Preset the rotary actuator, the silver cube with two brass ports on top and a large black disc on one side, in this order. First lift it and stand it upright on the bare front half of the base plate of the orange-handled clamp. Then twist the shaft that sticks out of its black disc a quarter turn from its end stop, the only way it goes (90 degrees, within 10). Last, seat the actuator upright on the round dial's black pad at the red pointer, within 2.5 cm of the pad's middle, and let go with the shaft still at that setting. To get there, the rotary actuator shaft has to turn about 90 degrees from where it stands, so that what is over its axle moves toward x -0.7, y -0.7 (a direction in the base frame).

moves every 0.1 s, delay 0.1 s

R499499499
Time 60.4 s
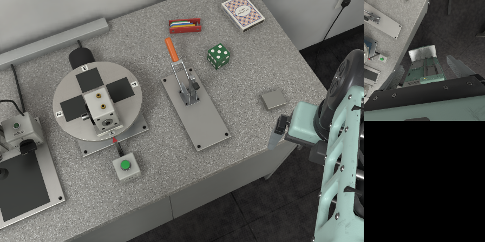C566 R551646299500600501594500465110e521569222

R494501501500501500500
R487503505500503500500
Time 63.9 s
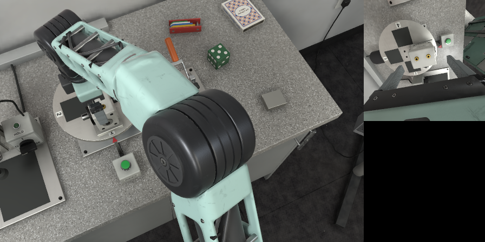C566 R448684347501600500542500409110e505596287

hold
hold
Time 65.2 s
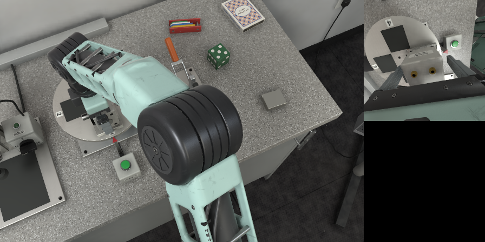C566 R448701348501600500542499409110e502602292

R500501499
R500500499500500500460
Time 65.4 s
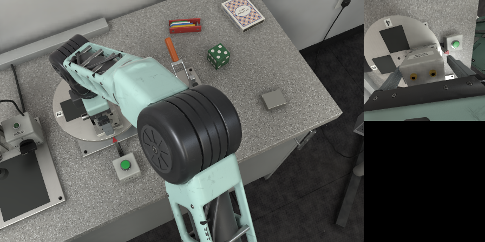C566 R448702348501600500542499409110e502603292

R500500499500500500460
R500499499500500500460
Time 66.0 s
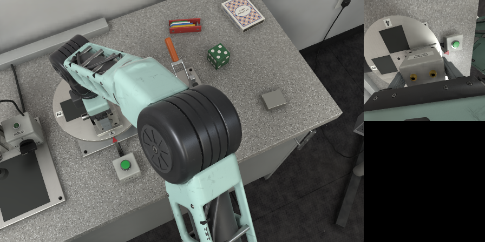C566 R448702348501600500542499409080e502603292

R500499499500500500490
R500499499500500500490
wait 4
R500496499
R500493499
R499486499
R499480499
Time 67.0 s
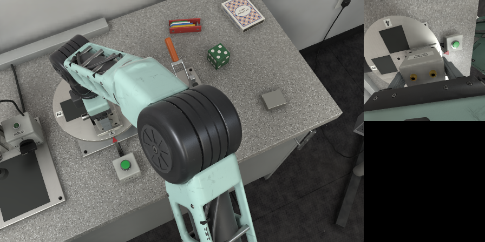C566 R448702347501600499542499409080e502602292

R499481499
R500483500
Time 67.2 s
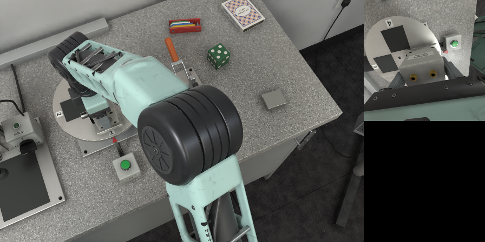C566 R448699347501600499542499409080e502601291

R499488500
hold
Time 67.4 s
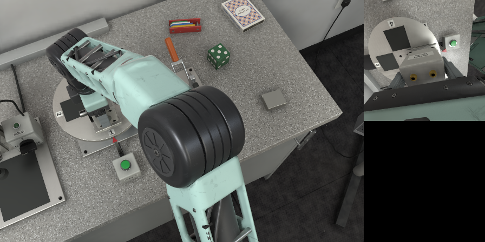C566 R448697348501600499542499409080e503601290

hold
hold
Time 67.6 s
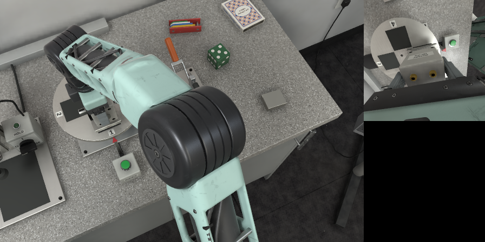C566 R448696348501600500542499409080e503600290

hold
R506496498501497500500
R513497497501493500500
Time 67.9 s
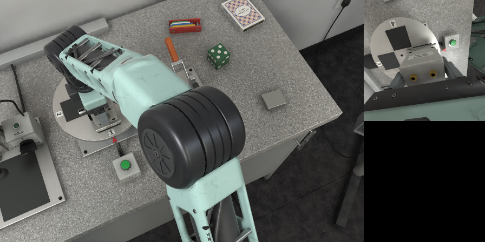C566 R448696348501600500542499409080e503600290

R524497496500487500500e520493499
R530497495500483500500e525492498
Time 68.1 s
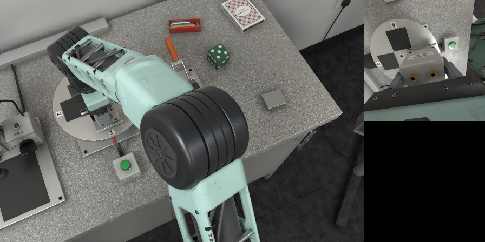C566 R450696347501600500546500411080e504599290

R536496494500480500500e528490496
R537496493500479500500
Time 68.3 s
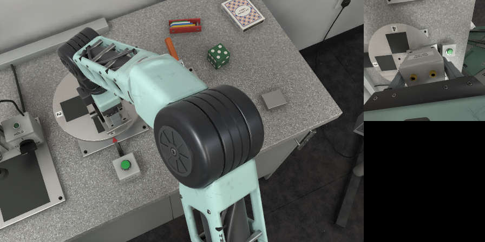C566 R455696347501600500555500417080e509598289

R537495493500479500500
R538496493500479499500
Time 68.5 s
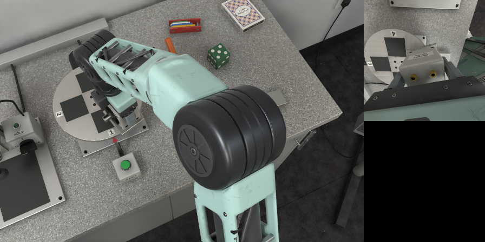C566 R462696345500600500567500425080e515596288

R538496493500479499500
R538496494500478500500
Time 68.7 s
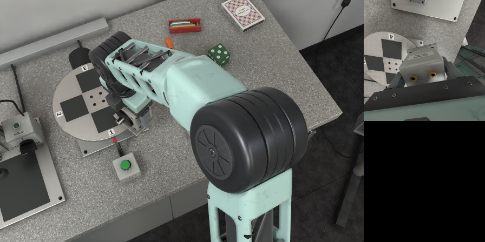C566 R470696344501600501577500436080e520594286

R537497496500479500500
R538500497500479500500
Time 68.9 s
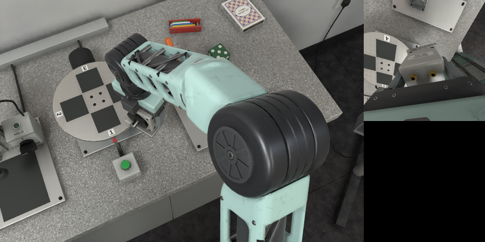C566 R477696343501600501585500448080e525592285

R537504499500479500500e527501499
R536506501500479500500
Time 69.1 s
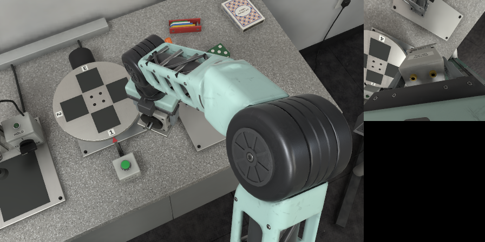C566 R484697342500600501592500461080e530591283

R534508505500479499500
R533511507500479499500
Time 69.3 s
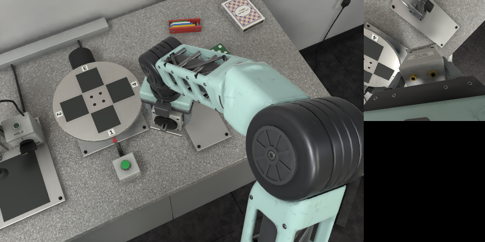C566 R492698342500600501597500474080e535592284

R531514510500479500500
R529517511500479500500
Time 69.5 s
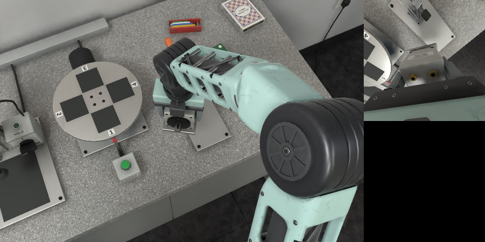C566 R498701343501600501599499489080e539593285

R526519511500479500500
R524521510500479500500
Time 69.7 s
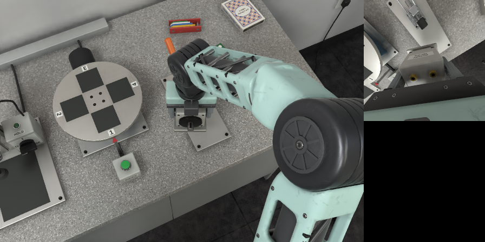C566 R504705345500600501600500503080e544596287

R520524509500479500500
R516528508500479500500
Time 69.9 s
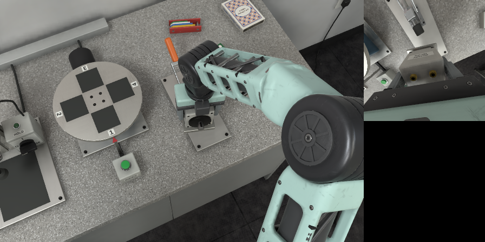C566 R509710347500600500598500518080e548600289

R510530505500483500500e513524516
R505529502501489500500
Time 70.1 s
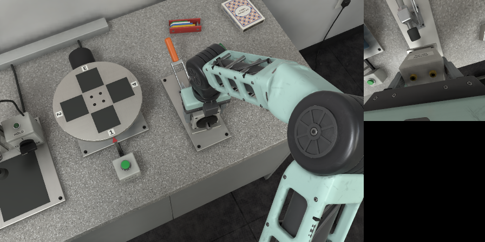C566 R513716349500600500595500532080e551604292

R500521500501494500500
R499511499
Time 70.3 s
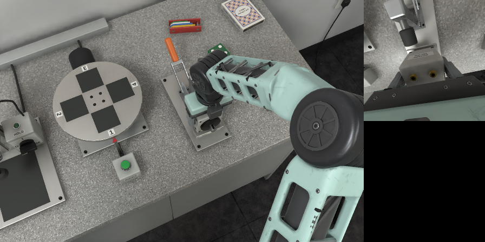C566 R514723349500600501592500540080e553609295

R499503499
R500502499500500500518
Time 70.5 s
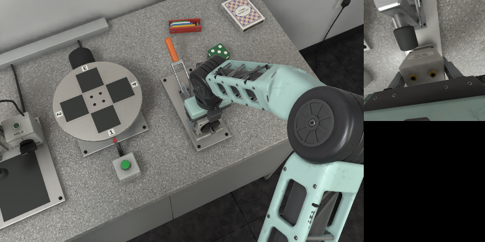C566 R514726349500600501591500542080e552610297

R500501499
hold
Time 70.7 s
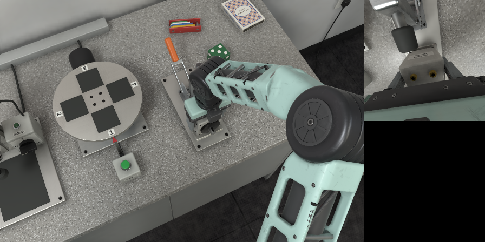C566 R514726349500600501591499542080e552611297

hold
hold
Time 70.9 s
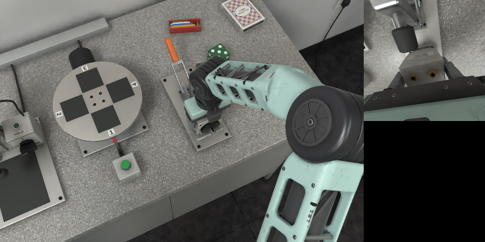C566 R514727349500600501591499542089e552611297

hold
hold
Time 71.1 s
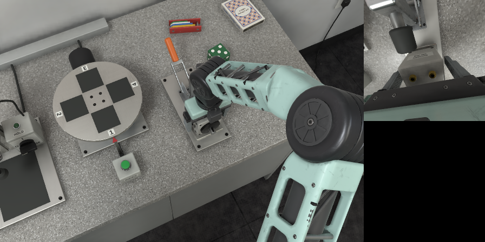C566 R514727350500600501591500542098e552611297

hold
R501499497501500497500
R503499493503500494500
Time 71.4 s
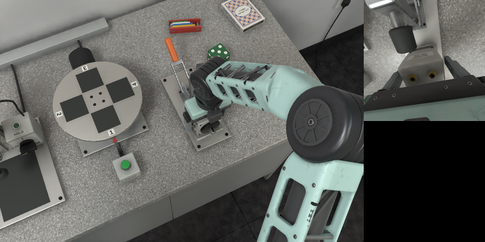C566 R514727349500600501591500542098e552611297

R507498483506500489500
R512497475508500485500
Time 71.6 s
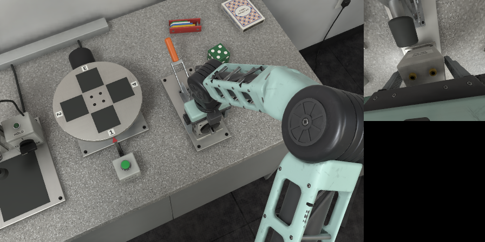C566 R515727348505600503591494542098e550610297

R512497475508500482500
R509497483508501481460
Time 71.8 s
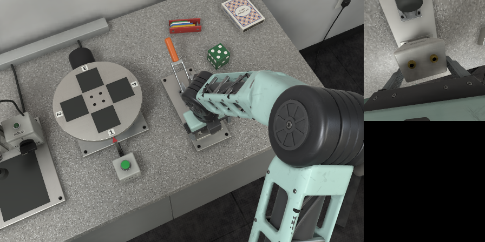C566 R518727343515598509589482541098e544604294

R505497491509501480460e457492499
R503496497509500480460
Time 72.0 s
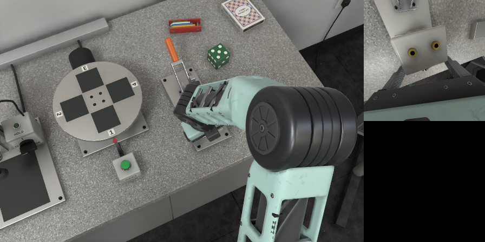C566 R520727340528595514586469539098e536600293

R501497500509500480500
R500497500508500482460
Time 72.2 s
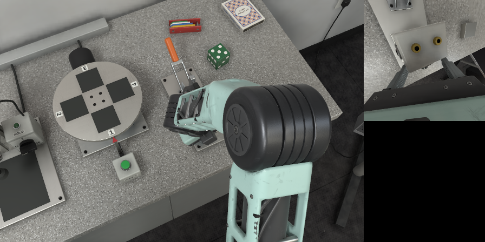C566 R521727340540589520581455537068e528600293

R500498500507500486474
R501498500505500490500
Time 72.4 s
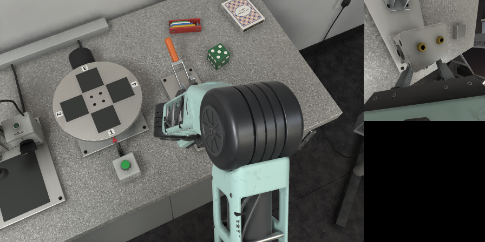C566 R521727340550583524576444535058e521601294

R500498500
hold
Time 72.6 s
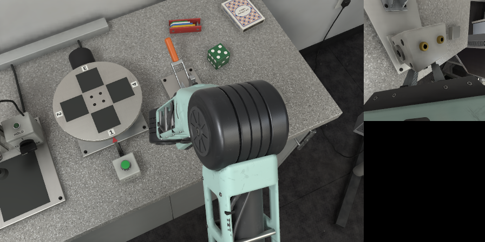C566 R522727341555579527572439533032e517602295

R499499499500500499500
hold
